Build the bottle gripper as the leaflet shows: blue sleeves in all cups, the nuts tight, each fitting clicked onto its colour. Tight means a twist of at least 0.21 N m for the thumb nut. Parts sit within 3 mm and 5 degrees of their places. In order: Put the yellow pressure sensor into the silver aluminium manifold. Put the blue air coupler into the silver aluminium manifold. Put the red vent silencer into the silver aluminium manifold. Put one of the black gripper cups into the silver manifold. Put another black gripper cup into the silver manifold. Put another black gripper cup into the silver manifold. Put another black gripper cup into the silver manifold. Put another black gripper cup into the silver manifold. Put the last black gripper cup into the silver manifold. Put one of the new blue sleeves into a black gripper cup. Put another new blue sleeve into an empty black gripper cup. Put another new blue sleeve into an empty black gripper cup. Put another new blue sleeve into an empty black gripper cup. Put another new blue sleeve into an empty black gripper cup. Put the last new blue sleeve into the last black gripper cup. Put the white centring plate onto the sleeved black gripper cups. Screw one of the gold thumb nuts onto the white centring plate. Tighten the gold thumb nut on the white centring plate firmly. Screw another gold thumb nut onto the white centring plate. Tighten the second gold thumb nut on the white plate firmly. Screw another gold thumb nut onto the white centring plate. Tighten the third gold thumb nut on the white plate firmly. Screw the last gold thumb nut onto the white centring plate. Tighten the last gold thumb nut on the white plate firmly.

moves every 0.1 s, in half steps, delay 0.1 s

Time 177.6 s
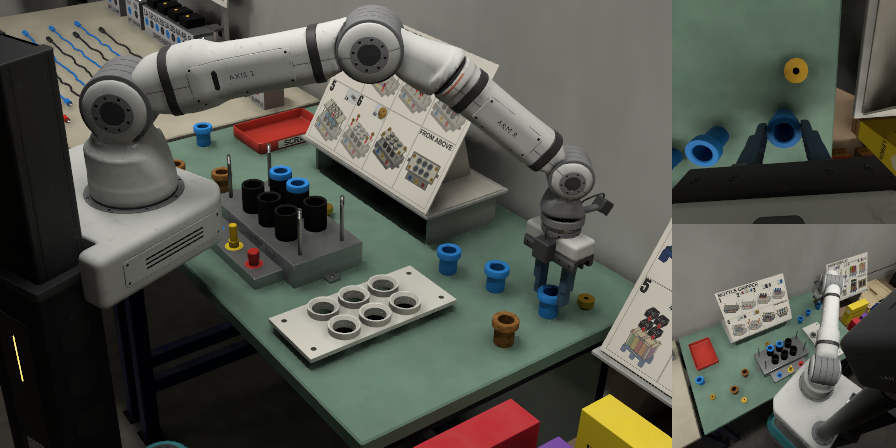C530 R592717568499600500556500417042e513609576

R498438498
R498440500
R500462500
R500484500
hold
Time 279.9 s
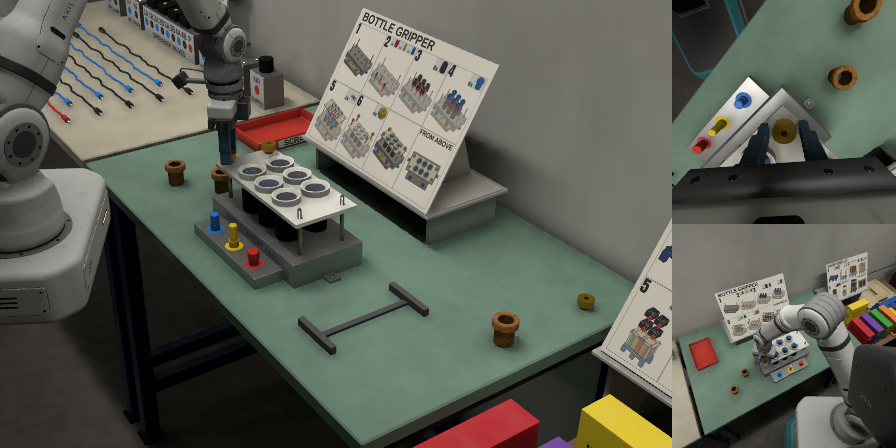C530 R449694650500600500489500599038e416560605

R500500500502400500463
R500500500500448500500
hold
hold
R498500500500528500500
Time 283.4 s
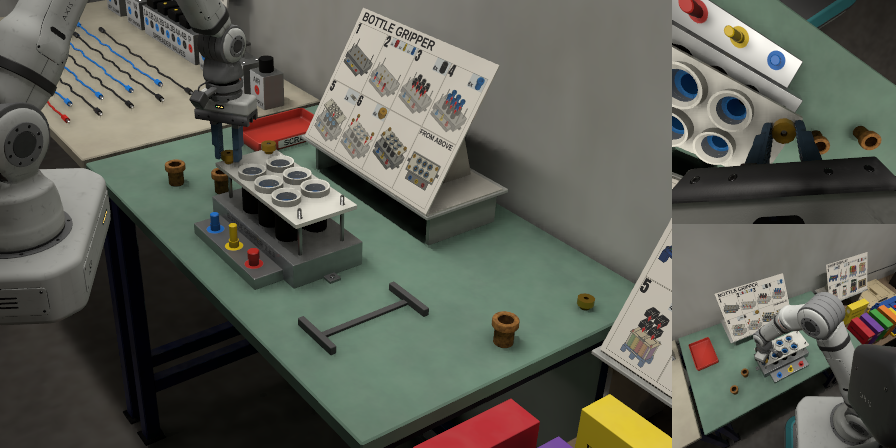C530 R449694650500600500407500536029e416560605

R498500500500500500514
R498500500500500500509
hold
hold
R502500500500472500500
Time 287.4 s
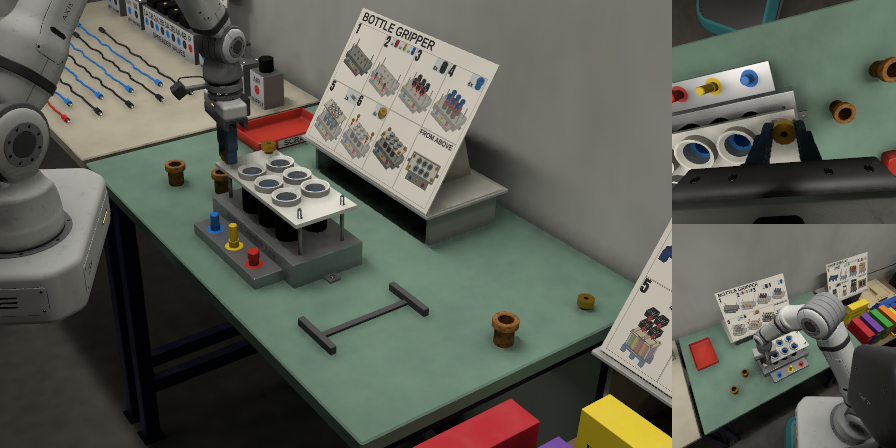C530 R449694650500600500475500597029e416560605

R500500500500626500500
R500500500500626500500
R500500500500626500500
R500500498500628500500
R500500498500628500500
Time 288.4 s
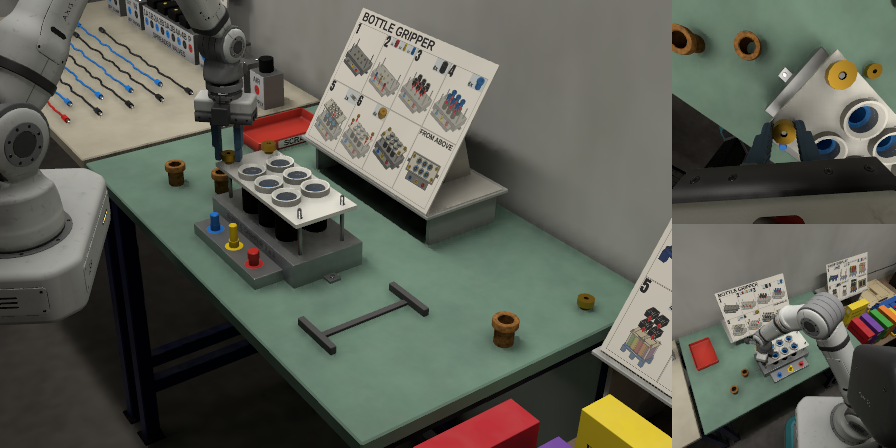C530 R449694650500600500593500462029e416561605

R498500498500628500500
R498500498500628500500
R498500498500626500500
R498500498500626500500
R496500499500626500500
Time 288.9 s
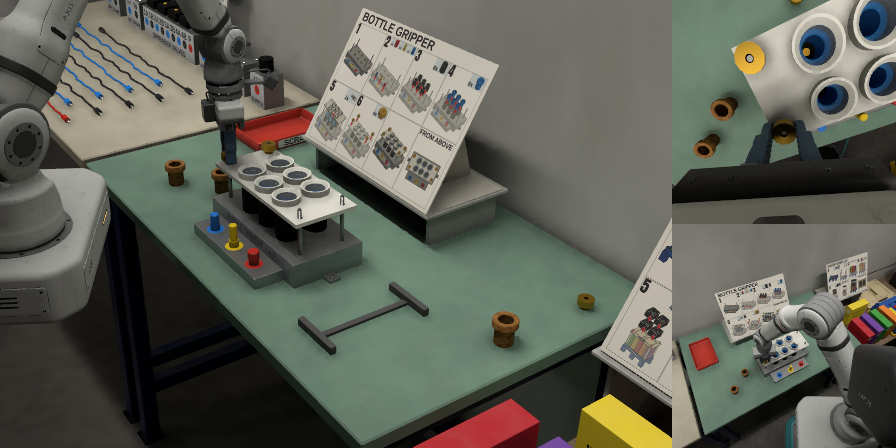C530 R449694650500600500507500400029e416561605

R496500499500626500500
R496500501500626500500
R496500501500626500500
R496500501500626500500
R496500501500628500500
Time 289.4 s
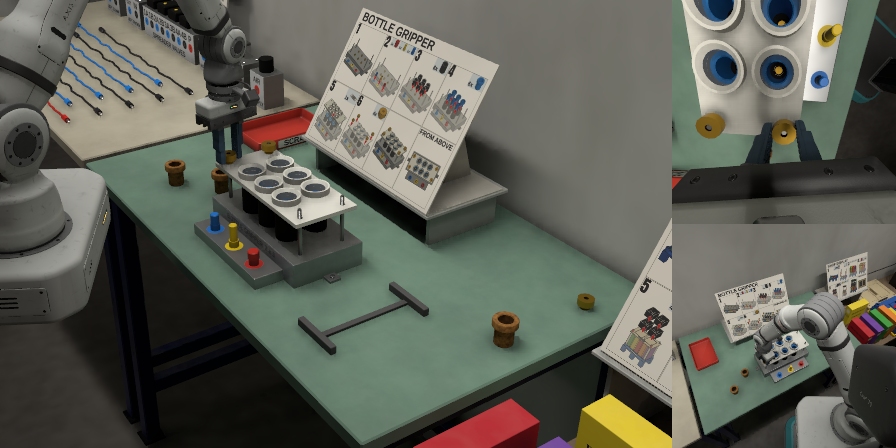C530 R449694650500600500414500449029e417561605

R498500500500628500500
R498500502500626500500
R498500502500600500500
R498500502500554500500
hold
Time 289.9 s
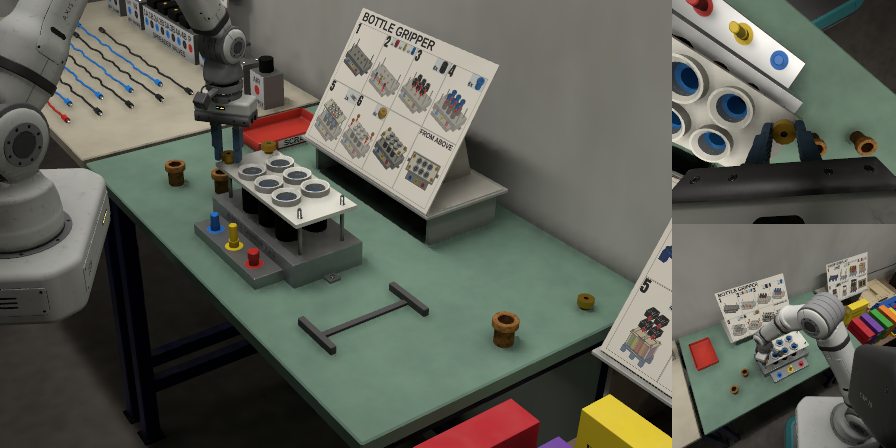C530 R449695650500600500406500535029e417561605

hold
hold
R498500502500498500514
R498500502500498500509
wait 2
R500498500
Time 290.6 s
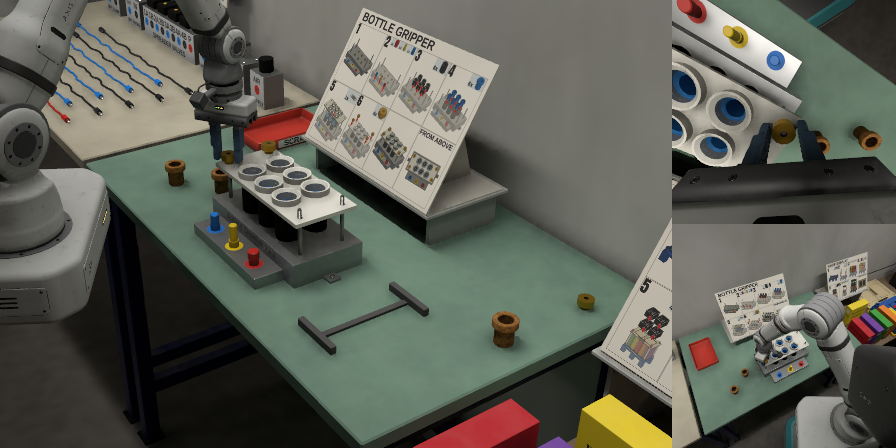C530 R448695650500600500407500536038e416561605

hold
R500498500500474500500
R500500500500426500500
R500500500502390500500
R500500500502376500500
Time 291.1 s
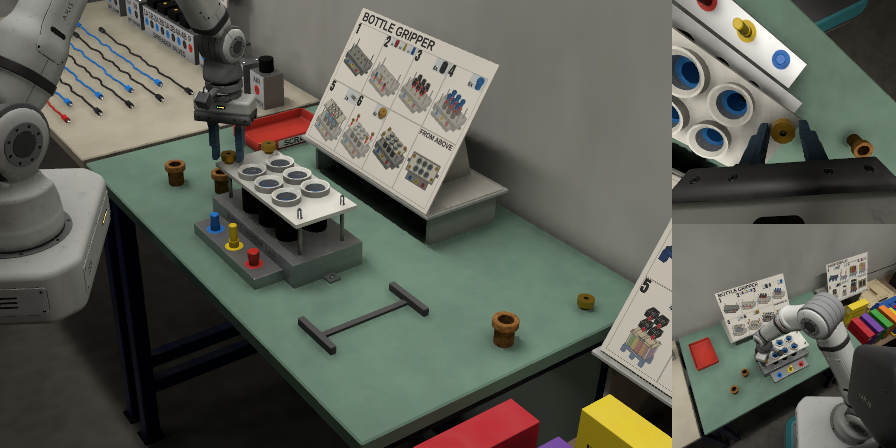C530 R449694650500600500400500504038e416561605

R500500498500374500500
R500500498500374500500
R500500500500374500500
R500500500500374500500
R500500500500372500500
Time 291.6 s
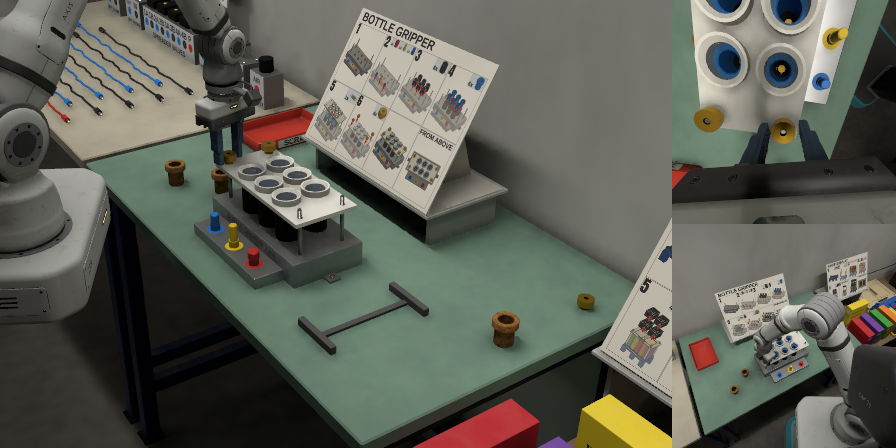C530 R449694650500600500451500413038e416561605

R500500500500372500500
R500500500500374500500
R500500500500374500500
R500500500500374500500
R500498500500374500500
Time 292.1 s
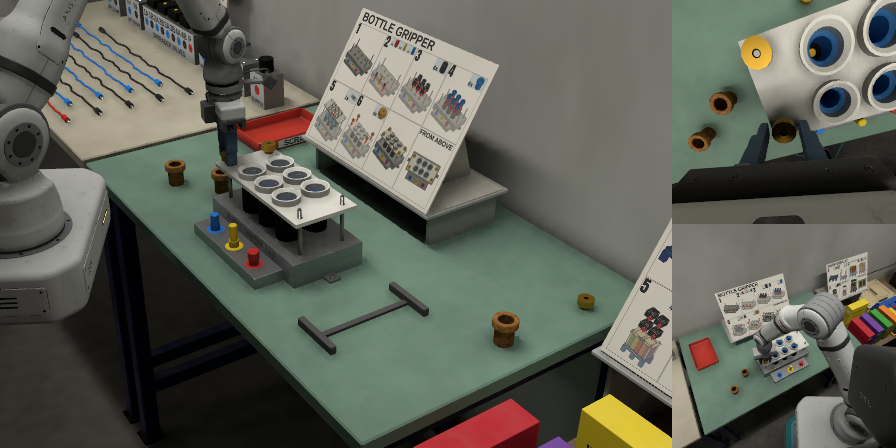C530 R449695650500600500557500418038e417561605

R500498500500374498500
R500498500500374500500
R500500500500374500500
R500500500500374500500
R500500500502374500500
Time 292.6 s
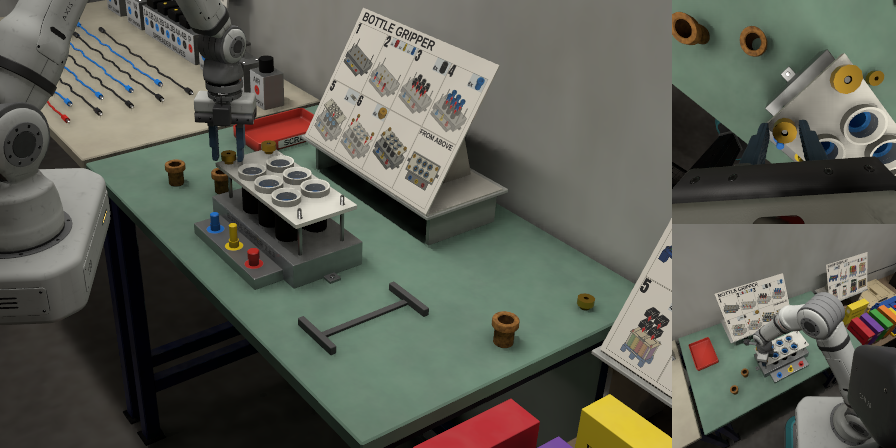C530 R449694650500600500599500513038e416561605

R500500500500374500500
R500500500500374500500
R500500500500372500500
R500500500500374500500
R500500498502374500500
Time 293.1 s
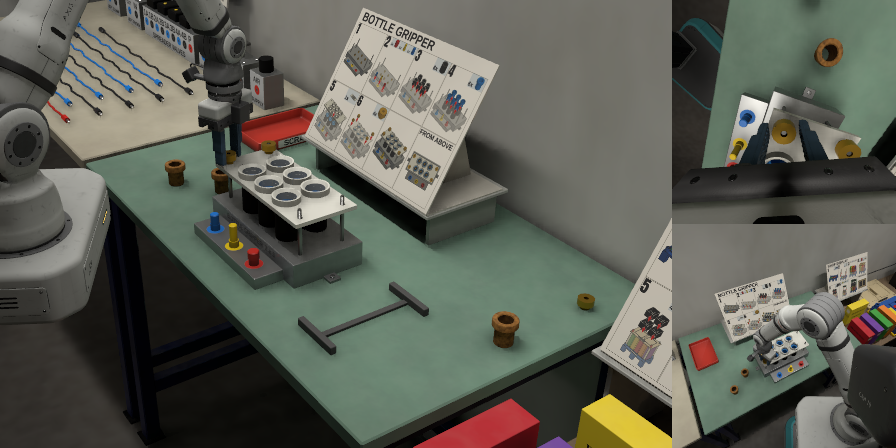C530 R449695650500600500532500595038e417561605

R500500500502374500500
R500498500500374500500
R500498500500400498463
R500500500500446500500
hold
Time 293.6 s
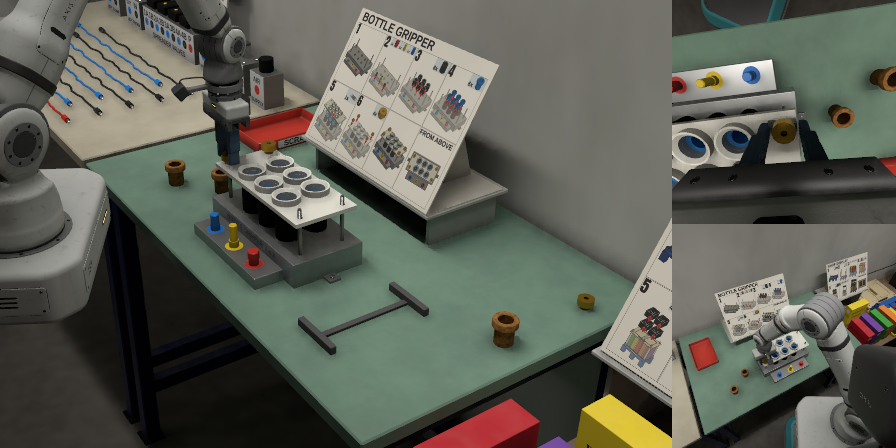C530 R449694650500600500439500579031e416561605

hold
hold
hold
R500500500500528500500
R500500500500574500500
R500500500500610500500
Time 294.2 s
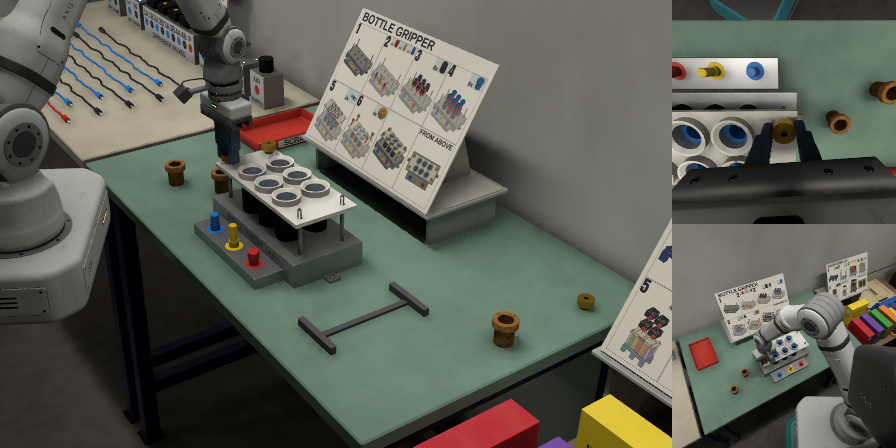C530 R449694650500600500447500585029e416561605

R500500500500624500500
R500500500500626500500
R500500500500626500500
R500500500500626500500
R500500500500628500500
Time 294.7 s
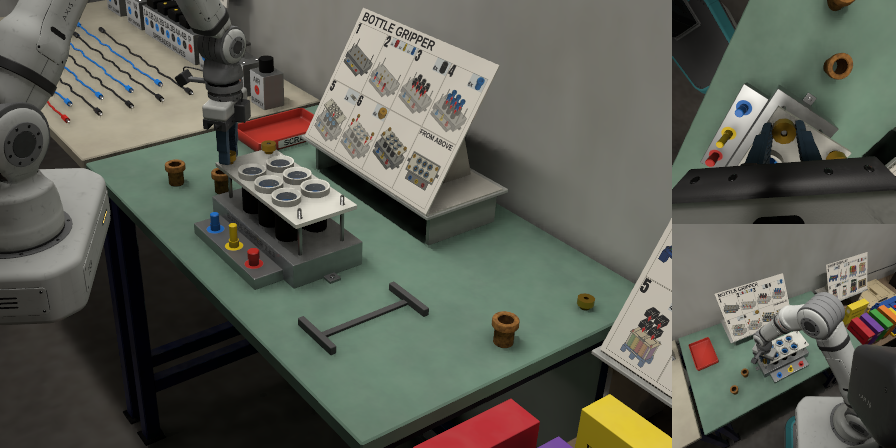C530 R449694650500600500550500587029e416561605

R500500500500628500500
R500500498500626500500
R500500498500626500500
R498500498500626500500
R498500498500626500500
